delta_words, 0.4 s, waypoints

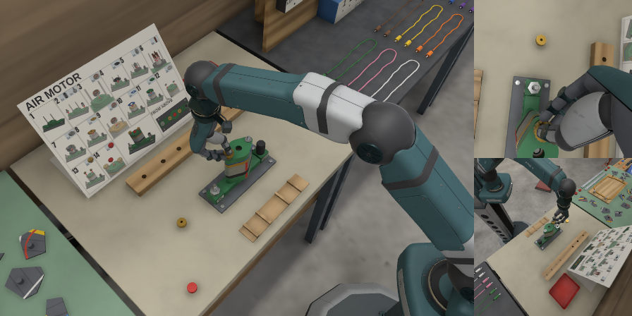R -30 796 578, 59 80 12, -78 61 -16, 5, tips 15 38 124, 22 56 126, 4 60 125. Base. Camera 964, 0 82 58, 100 0 0

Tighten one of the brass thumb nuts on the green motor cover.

R right 2 down 1 away 10 cw 54 close 5t501503499i499495498m500497499 B500500500
